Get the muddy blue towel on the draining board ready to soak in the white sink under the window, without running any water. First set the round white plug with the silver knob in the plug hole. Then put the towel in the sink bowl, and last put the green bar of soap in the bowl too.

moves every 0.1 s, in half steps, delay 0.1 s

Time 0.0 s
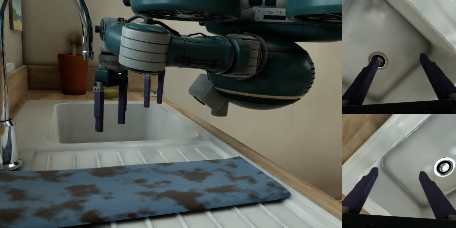C513 R491553503500600500456500410080e533500538 L468554431500600500456500410080e491503381

hold
R500490516501500502500
R498474539504502507480
R497468572509504513500
R495472596512506518500e544492553
R495480611511508520500e554500560
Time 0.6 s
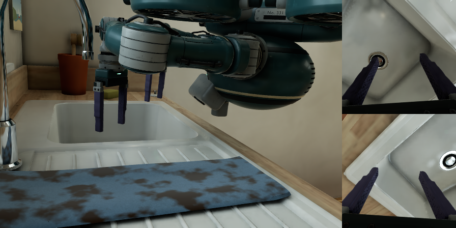C513 R491548515492600505454501411078e539498545 L468554431500600500456500410080e491503381

R496484615511508520500e557508557
R496490617513508520500e557512550
R496492617513508520500
R496496617513508520500
R496496617513506520500
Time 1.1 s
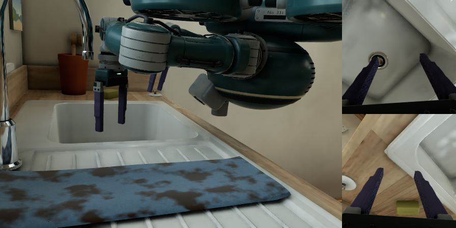C513 R490545543476596516448500415060e553500557 L468554431500600500456500410080e491503381

R496498617513506520500
R496500617513508520500
R496502617513508520500
R496502615513508520500
R498504601512506518500
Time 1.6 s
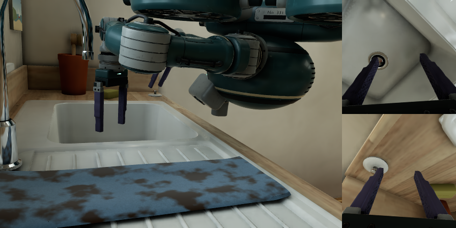C513 R489545572462588527443500418060e566503563 L468554431500600500456500410080e491503381

R499504581510504515500
R499502549
R500500523503502505500
R498500506
hold
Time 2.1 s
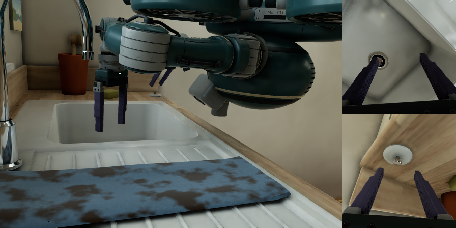C513 R489546584456584532441500419060e570504564 L468554431500600500456500410080e491503381

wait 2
R500502500
R499516504
R498530508
R498540508
R498538508
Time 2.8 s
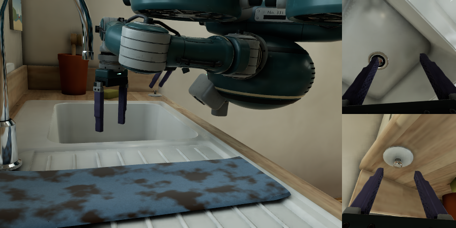C513 R489550585456584532441500419060e570506564 L468554431500600500456500410080e491503381

R500524506
hold
R500502500
R500500500500500500460
R500500500500500500460
R500500500500500500460
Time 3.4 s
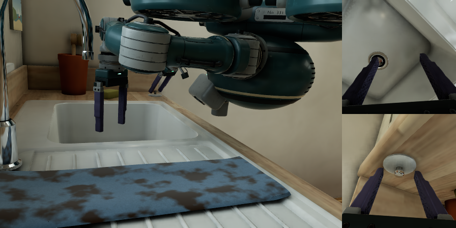C513 R489554586456584532441500419060e570507564 L468554431500600500456500410080e491503381

hold
R500500500500500500460
R500500500500500500460
R500500500500500500465
hold
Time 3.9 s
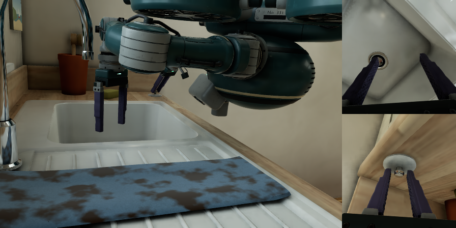C513 R489554586456584532441500419022e570507564 L468554431500600500456500410080e491503381

hold
hold
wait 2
R499472487500494500500
R495444472500488500500
R488430445500482500500
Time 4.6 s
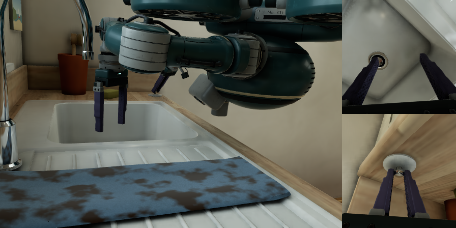C513 R488551584455584531443500418019e571506564 L468554431500600500456500410080e491503381

R480438420500476500500
R474462398500472500500
R470484388500470500500
R469498384498470499500
R468500382498470499500
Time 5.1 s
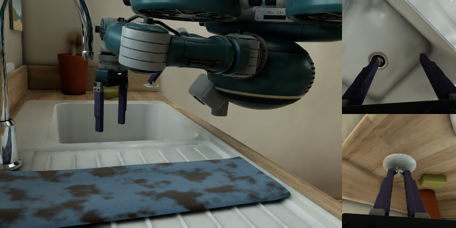C513 R483541562450584521461500408019e564503562 L468554431500600500456500410080e491503381

R468500382500470500500
R469500384500470500500
R469500384500470500500e448492471
R469500384498470499500e450490470
R469504382498470499500
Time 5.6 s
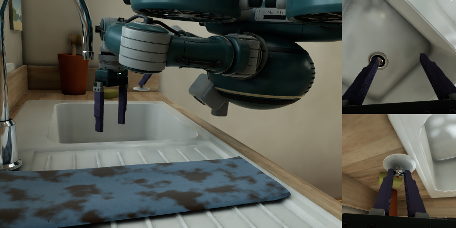C513 R474541533446584508486501401019e552501556 L468554431500600500456500410080e491503381

R471508383498470501500
R473516383499470502500
R474522388500472500500
R472528387500472500500
R474532388500474500500
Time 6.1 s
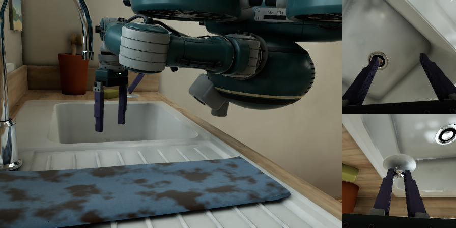C513 R467544505446584494511500401019e538503544 L468554431500600500456500410080e491503381

R478540390499474502500
R478548395498472501500
R480562404498474501500
R483574410500478500500
R487586424500482500500
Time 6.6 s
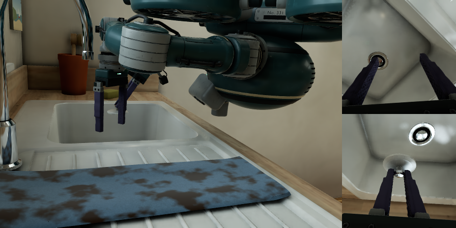C513 R461556479449584482533500405019e529510529 L468554431500600500456500410080e491503381

R490594437499486502500
R493602450499488502500
R494602459499490502500
R494590467500492500500
R496568478500494500500
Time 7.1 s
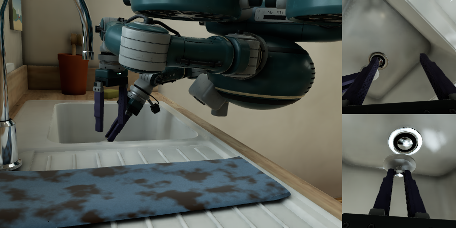C513 R459580464451584476543500410019e528522516 L468554431500600500456500410080e491503381

R499538489
R501516498
hold
hold
hold
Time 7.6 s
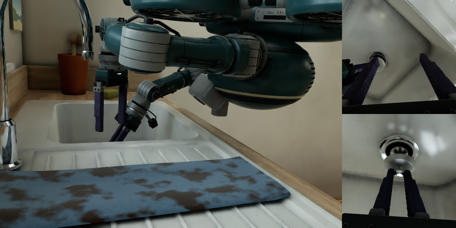C513 R459587462451584475545500411019e528524513 L468554431500600500456500410080e491503381

R498510501
R498522501
R499530502
R499530502
R499530504
R498528501
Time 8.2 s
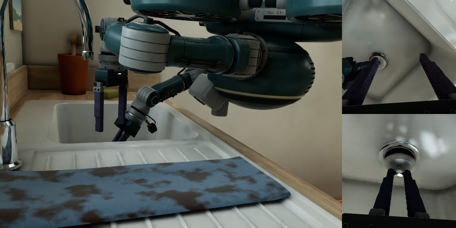C513 R458593463451584475545500411019e529527511 L468554431500600500456500410080e491503381

R500518500
R500506500
hold
hold
R502506501500500500526
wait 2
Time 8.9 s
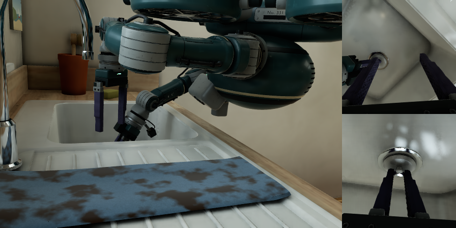C513 R458595463451584475545500411019e529528510 L468554431500600500456500410080e491503381

hold
R500504500
hold
hold
hold
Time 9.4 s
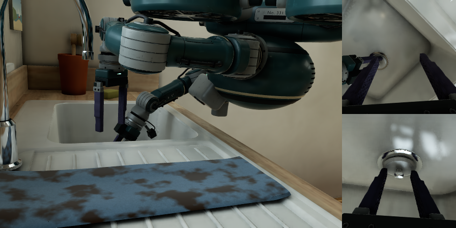C513 R458596463451584475545500411045e529529510 L468554431500600500456500410080e491503381

R502484501
R503456503
R505426512500502500500
R506408522500504500500e494460552
R507400535499506502500e499456560
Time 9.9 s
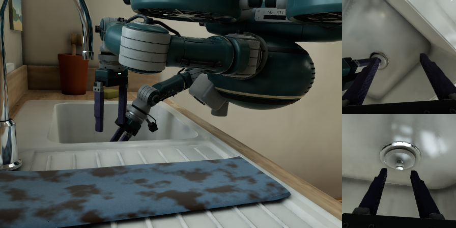C513 R459586464451584476544500410045e528523517 L468554431500600500456500410080e491503381

R506398547499506502500e502452561
R503402557499508502500e505448557
R504404563499508502500e512452557
R504412571499510502500
R503422582499514504500
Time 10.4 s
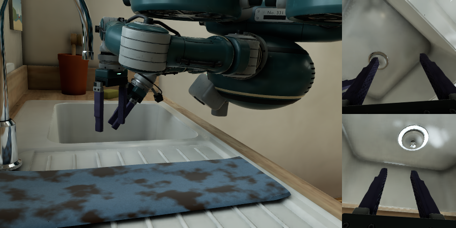C513 R461561477448582478539500408045e531511532 L468554431500600500456500410080e491503381

R502432592498520506500
R502442602500522508500
R500454608500524508500
R495464611498524508500
R491472611498526508500
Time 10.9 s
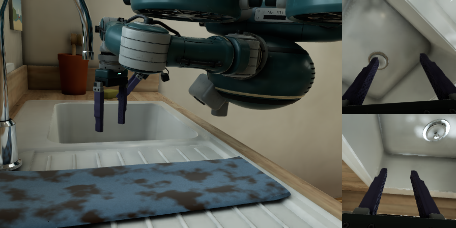C513 R461547501440579488522501402045e540505546 L468554431500600500456500410080e491503381

R486478614498528508500
R480486613500530508500
R474492613499530510500
R473498600499528510500
R478498581498522508500
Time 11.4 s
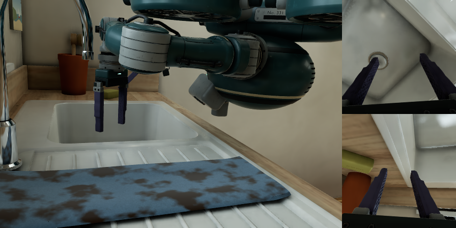C513 R457543529433574502498500400045e547505553 L468554431500600500456500410080e491503381

R487500557499516504500
hold
R498500506
R500500500
hold
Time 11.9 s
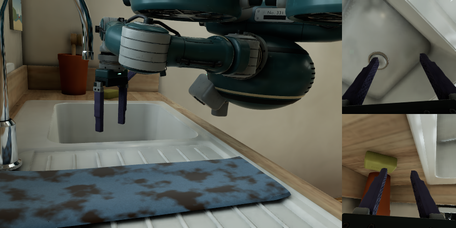C513 R455542538431572507489500401045e548506553 L468554431500600500456500410080e491503381

hold
R500498500
R500492500e500496500 L500502500e500496500
R500486500e500488500 Le501490498
R499482498e500482500 Le501486498
R499476498e500476500 Le501482498
R500472500e500472500 Le501480498
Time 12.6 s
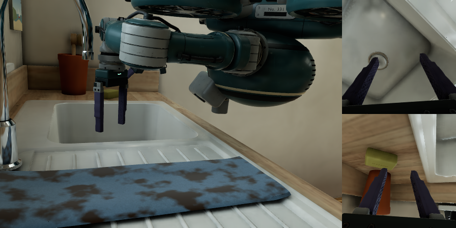C513 R455539538431572507489500401045e548502553 L468555431500600500456500410080e491500381

R500466500e502468501 Le502478501
R500462500e502464501 Le501476498
R500458500e500462500 Le502476499
R500458500e500460500 Le502472499
R500454500e500454500 Le502468501
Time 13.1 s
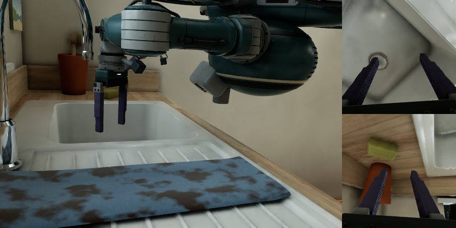C513 R455529538431572507489500401045e548493553 L468554431500600500456500410080e492494381

R500454500e500452500 Le499466502
R500452500e500452500 Le499468502
R500454500e500456500 Le499472502
R500458500e500460500 Le499474502
R500464500e500464500 Le499476504
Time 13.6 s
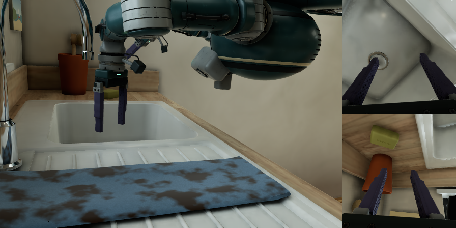C513 R455518538431572507489500401045e547482553 L468555431500600500456500410080e491487381

R500462500e500462500 Le499474504
R500462500e500462500 Le499474504
R500462500e500464500 Le499474504
R500466500e502464501 Le498474506
R500468500e502462501 L500498500e498472506
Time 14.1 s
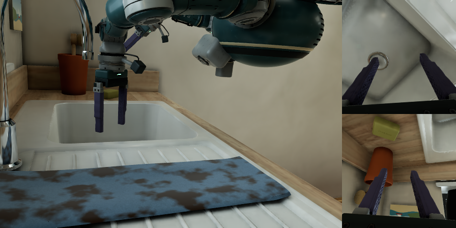C513 R455508538431572507489500401045e547473553 L468555431500600500456500410080e491480382

R500474500e502466501 Le498474506
R500478500e502476501 Le499482504
R500484500e500484500 Le499488504
R500488500e500488500
hold
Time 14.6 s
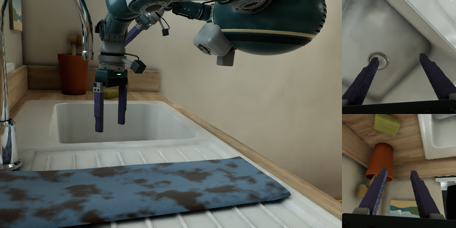C513 R455504538431572507489500401045e548467553 L468554431500600500456500410080e491476384

hold
hold
L531486500500506500500
L561474496500514500500
L583466477500524500500
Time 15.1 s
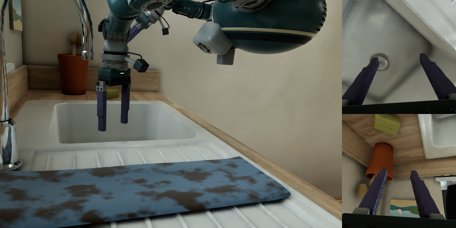C513 R455503538431572507489500401045e548467553 L473552431500600500452500412080e492475381

L584468450500532500500
L569476419500536500500
L551484394499538498500
L536490381499536498500
L530494380499536498500
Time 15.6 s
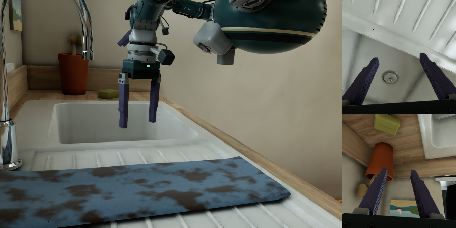C513 R455503538431572507489500401045e548467553 L488547411500600500429500430080e511466364

L526496379500536500500
L524498378500534500500e600456473
L522502378498534499500e589466484
L520504377498534499500
L520506379498532499500
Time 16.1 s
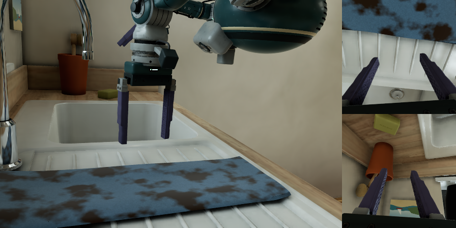C513 R455504538431572507489500401045e548467553 L494547381500600501412500453080e534456357

L518506380498530499500e546488500
L515506398498528499500e531496500
L512504425499522502500e523502500
L508502456499514502500
L503502482
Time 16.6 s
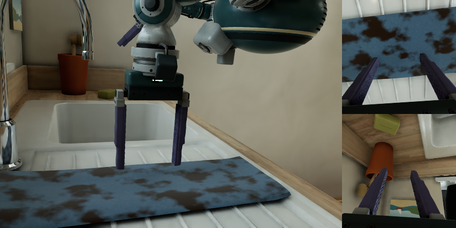C513 R455503538431572507489500401045e548467553 L497548359500600501404500472080e542455357

hold
L498500499498500499500
hold
hold
L500516500
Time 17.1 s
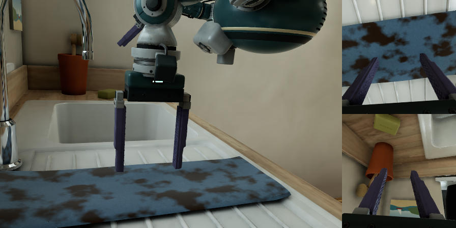C513 R455503538431572507489500401045e548467553 L497548358500600500404500472080e542455357

L500532500
L499540502
L499536502
L500524500
hold
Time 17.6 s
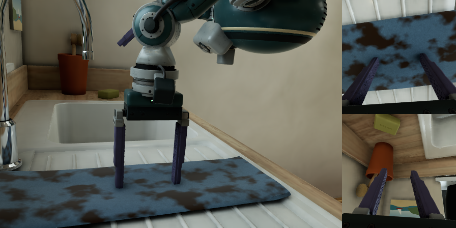C513 R455503538431572507489500401045e548467553 L497556358500600500404500472080e538457357

hold
L500502500500500500490
L500502500500500500490
L500504500500500500490
L502504501500500500490
L502502501500500500490
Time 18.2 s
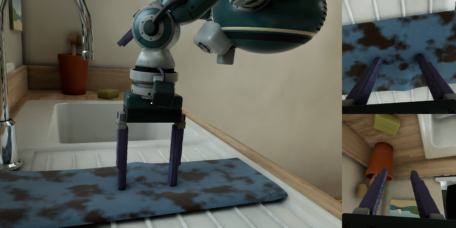C513 R455503538431572507489500401045e548467553 L497556358500600500404500472070e537457357

L502502501500500500490
L502504501500500500490
hold
L502502501501500498490
L502502501501500498490
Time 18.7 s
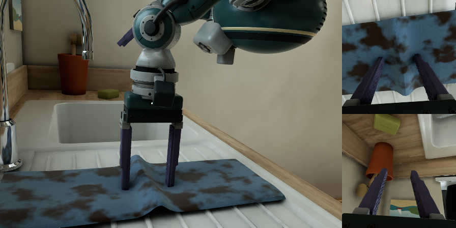C513 R455503538431572507489500401045e548467553 L497556358500600500404500472060e538457357

L502504501500500500490
hold
hold
hold
L502502501500500500490
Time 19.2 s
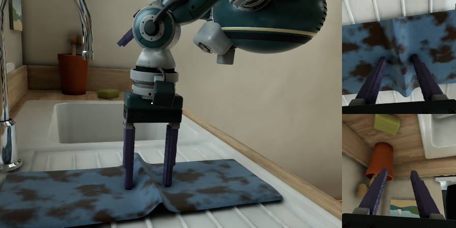C513 R455503538431572507489500401045e548467553 L497556358500600500404500472051e538457357

L502502501500500500490
L501504502500500500490
L499504502500500500490
L499504502501500498490
L502504501501500498490
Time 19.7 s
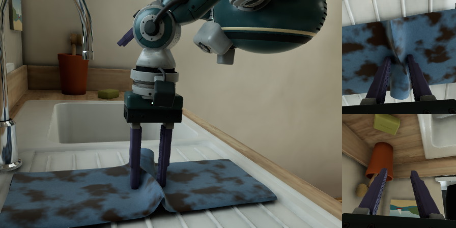C513 R455503538431572507489500401045e548467553 L497556358500600500404500472024e537457357

L502504501500500500490
L502504501500500500490
L503504503500500500492
L503504503500500500493
L504504501501500498494
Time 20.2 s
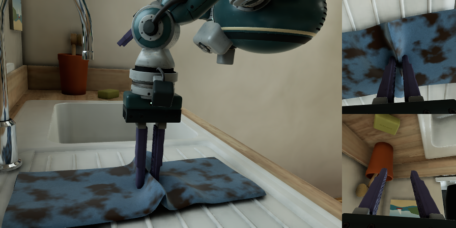C513 R455503538431572507489500401045e548467553 L497556358499600500404499472011e537457357

L504504501501500498494
L503504503501500498494
L504504501500500500500
hold
hold
hold
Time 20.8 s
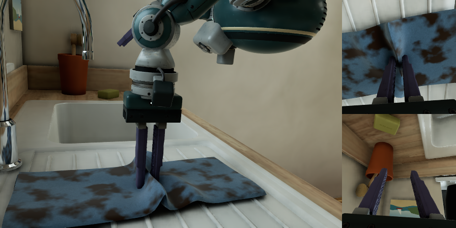C513 R455503538431572507489500401045e548467553 L497556358499600500404499472011e537457357

hold
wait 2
Le504510499
Le515520498
Le521526497
Le517528498
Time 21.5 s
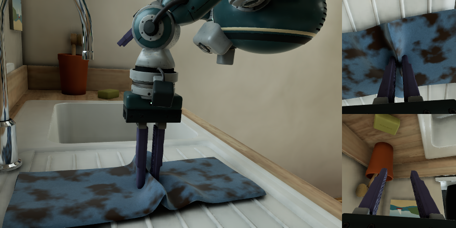C513 R455503538431572507489500401045e548467553 L497556358500600500404500473010e540460356

Le519528499
L503494505501498498500e516522500
L501468513505498495500e518508503
Re498498499 L496438522511500490500e510494501
Re498498499 L494410529514500487500e504484501
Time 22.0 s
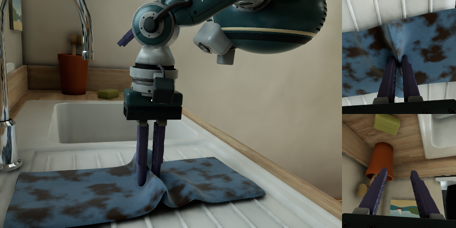C513 R455503538431572507489500401045e548466553 L497552359501600502404502472010e544463356

L494398540517500484500e496482501
L493400556517500484500e485484500
L492412575515500483500e473494499
L492436593506500485500e463494498
L491458603497500489500e451498499
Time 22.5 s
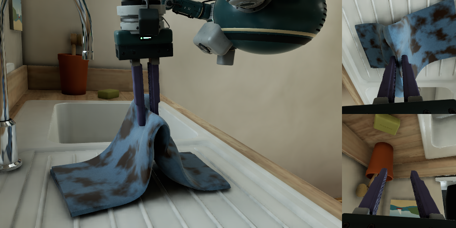C513 R455503538431572507489500401045e548467553 L495528375513598513405516473010e541460356

L493476610492500492500
L492488614491498494500
L490496613491498494500
L488498615491500494500
L484498614491500494500
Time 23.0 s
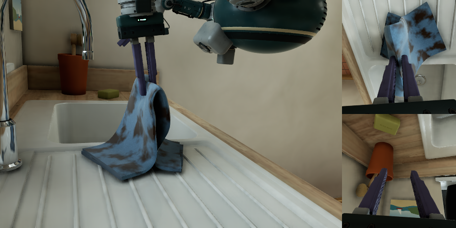C513 R455503538431572507489500401045e548466553 L493525399518598505406518471010e520462360

L478498612491498494500
L471498610492498498500
L465498609493498502500
L459498607495498505500e411512594
L453500605495498505500e424508600
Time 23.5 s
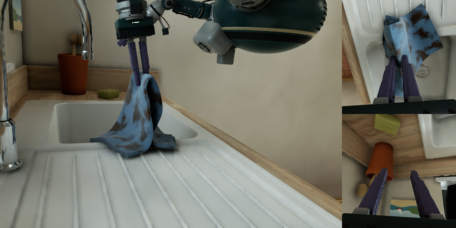C513 R455503538431572507489500401045e548466553 L485524429519598496406517469010e493468379

L448502602495498505500e437504603
L442504600497498505500e449502606
L435506596499498510500
L429508595506498518500
L423510593512498524500
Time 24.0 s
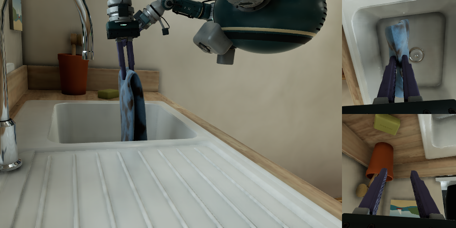C513 R455503538431572507489500401045e548467553 L473525451514599493406511468010e481468405

L416512591516498527500
L410514588517498529500
L409514585519500530500
L410514581519500530500
L411512578517500529500
